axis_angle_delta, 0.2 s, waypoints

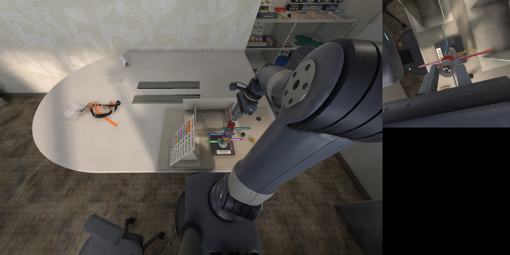R 405 -57 337, 0 25 -97, 100 0 0, 32. Base. Head 0 56. Camera 11 153 818, 56 0 -83, 0 -100 0

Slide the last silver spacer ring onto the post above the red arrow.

position: -0.1 -0.1 -0.6; gripper: 0.0
base: 0.0 0.0 0.0
